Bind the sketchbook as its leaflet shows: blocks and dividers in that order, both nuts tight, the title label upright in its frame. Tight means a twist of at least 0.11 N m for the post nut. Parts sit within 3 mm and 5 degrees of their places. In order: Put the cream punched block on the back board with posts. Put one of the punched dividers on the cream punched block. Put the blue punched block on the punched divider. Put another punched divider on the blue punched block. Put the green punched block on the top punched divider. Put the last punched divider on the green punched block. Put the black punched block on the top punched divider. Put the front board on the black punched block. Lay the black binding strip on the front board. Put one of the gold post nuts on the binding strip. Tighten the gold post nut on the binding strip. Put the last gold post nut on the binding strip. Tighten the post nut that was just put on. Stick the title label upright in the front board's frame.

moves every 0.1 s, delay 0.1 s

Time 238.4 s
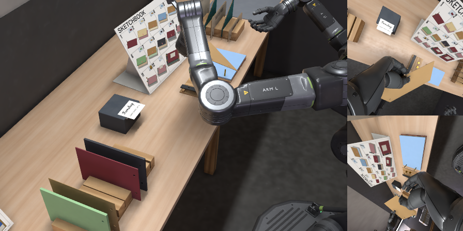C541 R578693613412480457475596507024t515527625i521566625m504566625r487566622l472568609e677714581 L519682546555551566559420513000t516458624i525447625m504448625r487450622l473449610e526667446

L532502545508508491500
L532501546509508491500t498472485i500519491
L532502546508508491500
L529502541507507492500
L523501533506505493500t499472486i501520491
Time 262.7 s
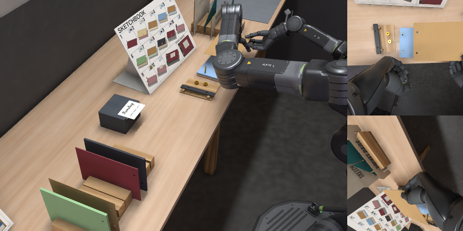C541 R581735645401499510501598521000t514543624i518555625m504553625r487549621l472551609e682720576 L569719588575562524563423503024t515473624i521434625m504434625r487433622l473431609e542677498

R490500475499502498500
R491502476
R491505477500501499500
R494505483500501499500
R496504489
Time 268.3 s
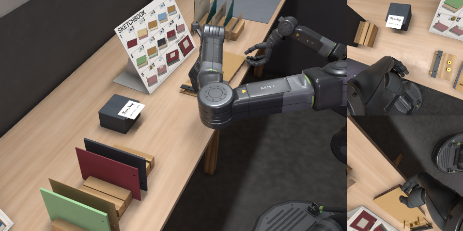C541 R582746626409538519537593493017t515533625i521562626m504566626r487562622l472564609e678721574 L526715531543583537578446531021t515471624i521435625m504435625r487435622l473432609e527669443

R503462491501491509500t500497500i500502500m500500499r501502500l500502500 L470495455498493507500t500501500i500499500
R500465491501488512500 L470495456497493507500i500499500
R497466491501486513500t500498500i500502500r500502500l500502500 L469495455497492507500i500500501r500501500
R496468491501486513500r500502500e502497502 L468495455498493507500t500497500i500501500m500501500
R496468491501486513500t500498500i500502500m500502501r500502500l500502500e500497501 L468495455498493507500t500500501i500501500
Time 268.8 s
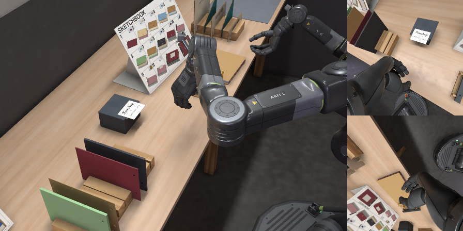C541 R583727621403524504524597499020t515529625i521564626m504565625r488565622l472567609e683720577 L509713508527588538579457544020t515470624i521436625m504436625r487435622l473433609e531664423

R496469490501486513500e499497502 L469494455498493507500t500497500i500502500
R496469491501486513500m500501500e498497504 L470495455498492507500t500501500i500499500l499501500
R495468491501486513500 L469495455497492507500i499500500
R495469491501486513500 L469494456497493507500i500499500
R495469491501486513500 L468494456498493508500
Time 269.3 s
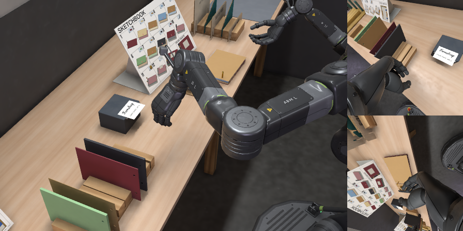C541 R580710615402501480500600504024t515528625i521566626m504566625r488567622l472568609e682718579 L491711484511592537577468555018t515469624i521437625m504436625r487436622l472434609e538659408

R495469491501486513500 L468495455498492508500
R495472492500488512500 L469495455498492507500
R496476494500490510500 L469495455498493507500
R498486496500494506500 L469496455498493508500
L469497456497492508500
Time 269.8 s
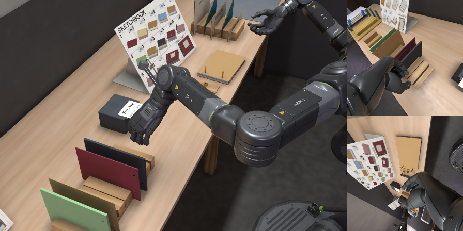C541 R577695610411482459479598503024t515527625i521566626m504566625r488567622l472568609e678714581 L473709461495594534572480566018t515470624i521436625m504436625r487436622l472434609e545655400

L469497456497492507500
L469498456498493507500
L469498455498493508500
L469498455498492508500
L468499455498492508500
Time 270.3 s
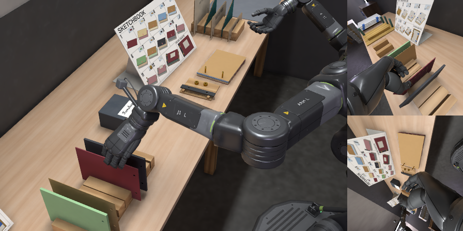C541 R577693609412480457477597502024t515527625i521566626m504566625r488567622l472568609e677714581 L455708437479593529565491575018t515470624i521436625m504436625r487436622l472434609e547653397

L469499457498493507500
L469500457497493507500
L470501458497492508500
L475502466498493507500
L481502475499495505500
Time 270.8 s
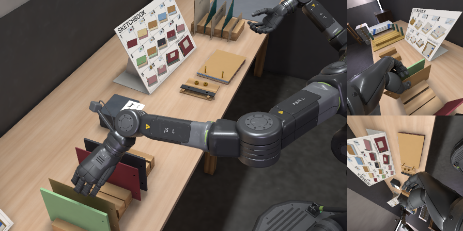C541 R577693609412480457477597502024t515527625i521566626m504566625r488567622l472568609e677714581 L437709414464591522555502584018t515470624i521436625m504436625r487436622l472434609e544655400

L490501486
R502499501 L497500494
L500499499499499501500
hold
hold
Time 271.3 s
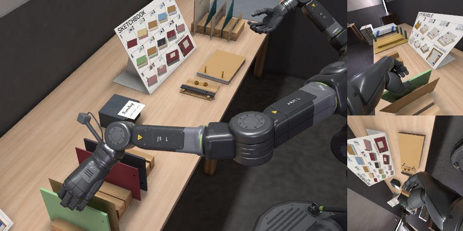C541 R577693609412480457477597502024t515527625i521566626m504566625r488567622l472568609e677714581 L431710406459589519551505586018t515470624i521436625m504436625r487436622l472434609e542658403

hold
hold
hold
R501500501 L502498502
hold
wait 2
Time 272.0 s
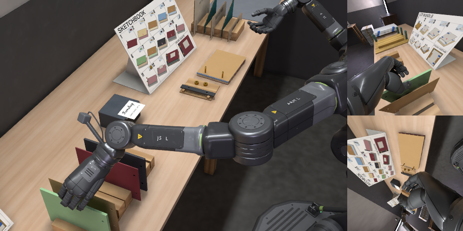C541 R577694610412480457477597502024t515527625i521566626m504566625r488567622l472568609e677714581 L431710406459589518550506586018t515470624i521436625m504436625r487436622l472434609e542658404

L501510501
L500521501
L500527501
L501523499t500498500i500502500m500502500r500503500l500502500
L501514499t500496500i500505500m500505500r500505500l500504500
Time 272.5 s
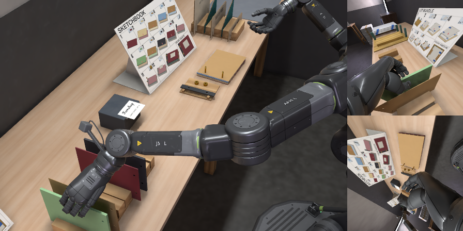C541 R577694610412480457477597502024t515527625i521566626m504566625r488567622l472568609e677714581 L431719407459589518550506586018t515470624i521436625m504437625r487436622l472434609e540660405

L501503498r500505500l500504500
Lt500496500i500505500m500505500r500506500l500504500
Lt500496500i500505500m500505500r500506500l500504500
L501498500i500505500m500505500r500506500l500504500
Lt500496500m500505500r500505500l500504500
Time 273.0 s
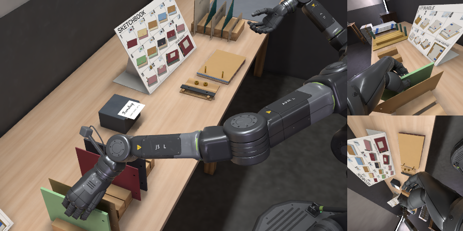C541 R577694610412480457477597502024t515527625i521566626m504566625r488567622l472568609e677714581 L431721406459589518550506586006t515464624i521443626m504444625r487445622l472440609e540661406

Lt500499500i500502500m500501500r500504500l500505500
Lt501488495i499507497m501502498l500506500
L501496500t503476489i499513494m501505496r501504498
L501485500t504468485i499517492m501508496r501506497
L501470500t504470486
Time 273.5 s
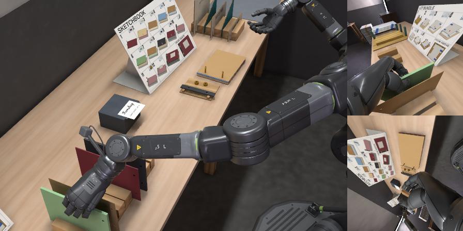C541 R577694610412480457477597502024t515527625i521566626m504566625r488567622l472568609e677714581 L431721406459589518550506586002t516462624i522445625m504446624r487448622l472448609e540661406

L502455501
L503446501
L504441502t501470485i494516493m500506497
L506444506501501500500
L511450516503502497500
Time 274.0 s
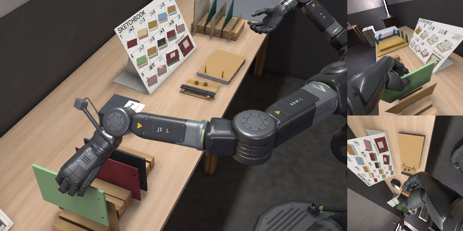C541 R577694610412480457477597502024t515527625i521566626m504566625r488567622l472568609e677714581 L431696407459589518550506586001t517462624i522444626m505447625r487450621l472448609e542656403

L516456525504504493500t501472486i499520491r501503499
L522467536506505491500
L526478543507505490500
L529488546507506489500i494517491r501506497
L530495547508506488500
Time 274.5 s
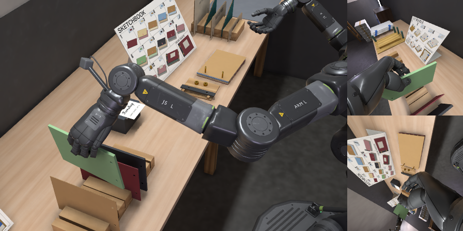C541 R577694610412480457477597502024t515527625i521566626m504566625r488567622l472568609e677714581 L442679423472592529556491582001t518463624i527447625m505447625r487448622l472448609e542655404

L530498547508506488500
L530499548508506488500
L530500548508506489500
L530501548508506488500
L530502547507506488500i492515493r502508496
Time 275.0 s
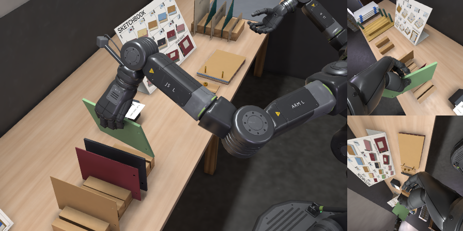C541 R577694610412480457477597502024t515527625i521566626m504566625r488567622l472568609e677714581 L458678447494590543560469574001t518464624i528448624m505447625r487448622l472448609e540656407

L530503549508507488500
L529503547508506488500e491502513
L530503548508506488500r501505498e491502514
L530502547507506489500e492502514
L531503547507506488500
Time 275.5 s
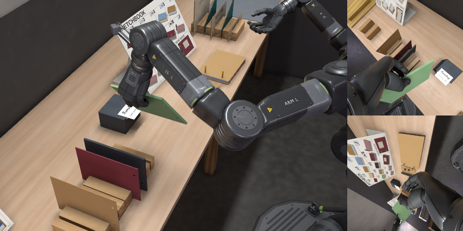C541 R577694610412480457477597502024t515527625i521566626m504566625r488567622l472568609e677714581 L474680472518583554559447561001t518462624i523445625m505448624r488451621l472448609e535657413

L530502547508506488500
L530502546508506488500
L530502546508506489500
L530502547507506489500
L530502547507506488500
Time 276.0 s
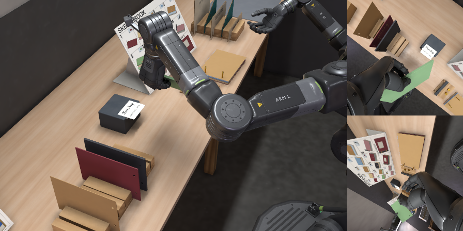C541 R577694610412480457477597502024t515527625i521566626m504566625r488567622l472568609e677714581 L490681497539569561552429547001t518462624i523445625m505448624r488450622l472448609e531660423

L530502547508506488500t499470486i496518492
L530502547508505489500
L530503546508505489500
L530502546508506489500
L531503547507506488500e496508530
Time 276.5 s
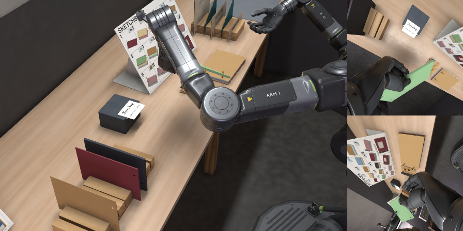C541 R577694610412480457477597502024t515527625i521566626m504566625r488567622l472568609e677714581 L505683522558551564540414532001t517463624i524446625m505447624r488450622l472448609e527665436

L531503547507506489500
L530502547508506489500
L530503547508506489500
L531503547508505488500
L531503547507505489500
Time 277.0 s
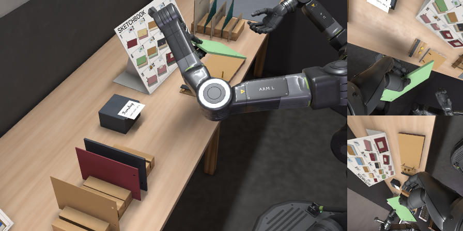C541 R577694610412480457477597502024t515527625i521566626m504566625r488567622l472568609e677714581 L521684547574529561524404517001t517463624i524446625m505447624r488450622l472448609e526671453

L531503547507505489500
L531503547508506489500
L530503545508505489500
L525502538506504491500
L520501528504503493500
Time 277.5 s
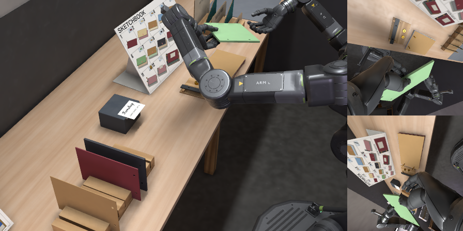C541 R577694610412480457477597502024t515527625i521566626m504566625r488567622l472568609e677714581 L537686571583506556505400503001t517463624i524446625m505447624r488450622l472448609e531678473

L512500515503502496500t499470485i496519491m500505498r501506497
L505499505
L502499501
Li500517492r500504498
hold
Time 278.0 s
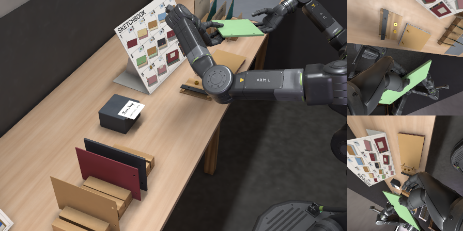C541 R577694610412480457477597502024t515527625i521566626m504566625r488567622l472568609e677714581 L541686577584500554500400499001t515462624i518445625m504447625r488451621l472448609e534679481

Li502516493
hold
hold
hold
hold
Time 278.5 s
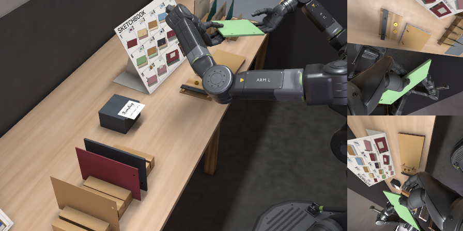C541 R577694610412480457477597502024t515527625i521566626m504566625r488567622l472568609e677714581 L541686577584500554500400499001t515462624i518445625m504447625r488451621l472448609e534679481

R501499498 L501498498500500499500
L501498497
hold
R501498499
hold
R501498499500500499500 L501499500
R500496495496501495500
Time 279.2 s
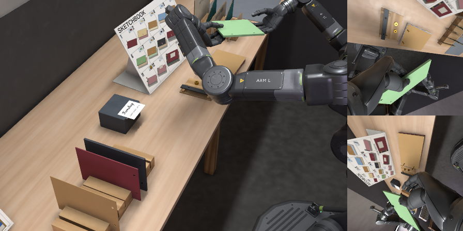C541 R577694610412480457477597502024t515527625i521566626m504566625r488567622l472568609e677714581 L541686577584499554500400499001t515462624i518445625m504447625r487451621l472448609e533680480

R499494491493502491500
R497493489491503489500
R496493489491502488500 Lt500471486i502517493m500506497
R493494489493501491500
R491495490495501494500t500501500i500499500m500499500r500499500l501499500
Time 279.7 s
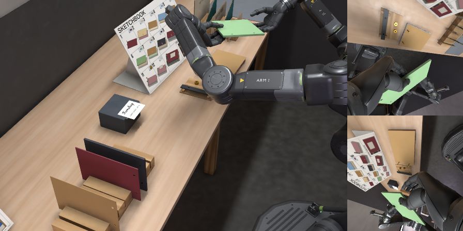C541 R576692606408489462492599491024t515527625i521566626m504566625r488567622l472568609e675711584 L541686577584499554500400499001t515462624i518445625m504447625r487451621l472448609e534680481

R487497491
R486497493499500499500t500504500i500497500m500498500r500497500l500497500
R491499495t500506500i500494500m500495500r500495500l500495500
Rr500495500l500495500
R501500499t500505500i500494500m500495500r500495500l500494500
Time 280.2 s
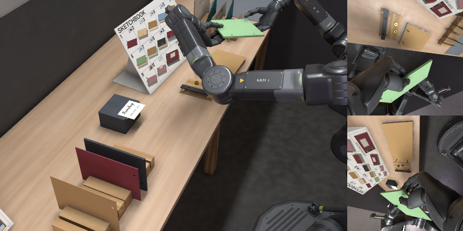C541 R569691602408492463497599486017t515531625i521563626m504563625r488564622l472565609e670709584 L541686577584499554500400499001t515462624i520445625m504447625r487451621l472448609e534680481

Rt500505500i500494500m500495500r500495500l500494500
Rt500505500i500494500m500495500r500495500l500494500
Rt500505500i500494500m500495500r500495500l500494500
Rt500500499i500499499m500495500r500495500l500495500
Rm500495500r500495500
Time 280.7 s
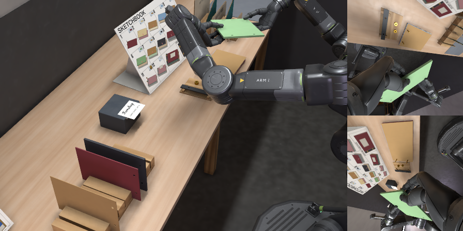C541 R569691602407492463497599486004t515536625i521556627m504556625r488556622l472556610e670709584 L541686577584499554500400499001t515462624i520445625m504447625r487450621l472448609e534680481

Rt501516495i499491497m501498499r500494500l500496500 Lt499478491i500513495m501504498r501503498
Rt503529489i499484495m501496497 Lt499492497i500505498m500501499r500501500
Rt504537483i498480492m501494496r501495498 Lt500501500i500499500m500499500r500499500l500499500
Rm500493496r501493496 Lt500501500r500499500l500498500
Rr501492496 Lt500501500i500498500m500498500r500498500l500497500
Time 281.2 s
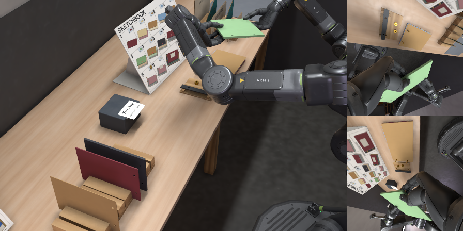C541 R569691602408492463497599486001t516538625i523554626m504554625r487552623l472551610e670709584 L541686577584499554500400499004t515464624i520444625m504446625r487450622l472448609e534680481

Rr501493496 Lt500502500i500498500m500498500r500497500l500497500
Rt503534483i496480490 Lt500505500i500495500m500492500r500493500l500494500
Lt500506500i501492499m500491500r500487500l500491500
Li501493499
Li502495499r500494500l500493500
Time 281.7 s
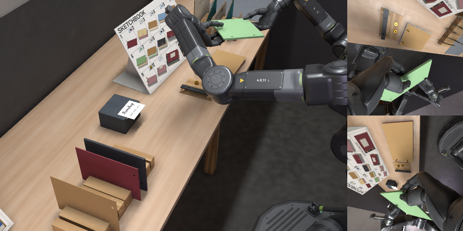C541 R569691602407492463497599487001t516538625i523554626m504554625r487552622l472550610e670709584 L541686577584499554499400499016t515469624i520437625m504439625r487441622l472440609e534680481

R502499500 L500499498t500502500i501497500m500498500r500497500l500495500
R505499501 L495499495
R508501503500501500500 L488499491t500502500m500499500r500498500l500497500
R509508509502504501500e507507496 L485498489i500502500
R508517516504508502500 L487499490500500501500
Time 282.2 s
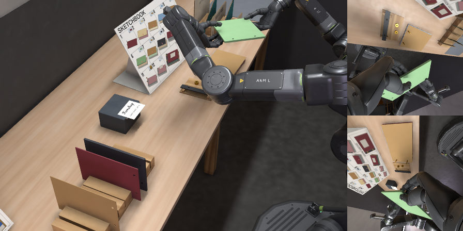C541 R571692603407493463497599487001t516537625i523554626m504553625r487552622l472550610e671709584 L538686575584499554499400499024t515472624i521431625m504434625r487434622l472432609e533679480

R509527524506512504500 L497503495500501504500
R511534530508514505500 L509509501499503507500
R512538533509516505500 L520516506497505511500e501499504
R511537533509516505500 L525520509497506514500e502500507
R511537532509516505500 L527522510497507515500e503500508
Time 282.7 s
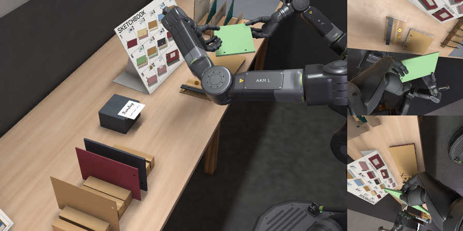C541 R575706617402490482490599500001t515537625i523553626m504553625r487552622l472550610e680718578 L539691574586508550509400501024t515473624i521433625m504434625r487433622l472431609e533679479

R511537532509517505500 L527523509497507515500
R510538532509517505500 L527523509497507515500
R509537531509516505500e499512481 L527523509496506515500
R507529524507513504500i497480491m501495498r501494497 L527523509496506515500
R505520517504510503500 L528523510497507516500
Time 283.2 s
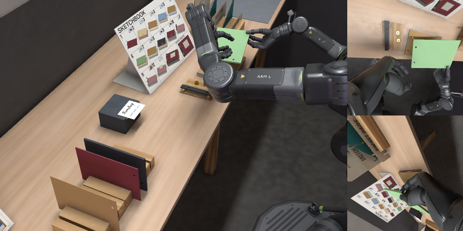C541 R580726635402483508484597521001t515537625i523553626m504553625r487552622l472550610e684725569 L552704579586534539535407504024t515473624i521433625m504434625r487433622l472431609e535679484

R503509509502506502500 L527523509497507516500
R502503503 L526521509497506515500
R501499500 L523518507497505512500
L518513505498504509500
L510508502499502506500
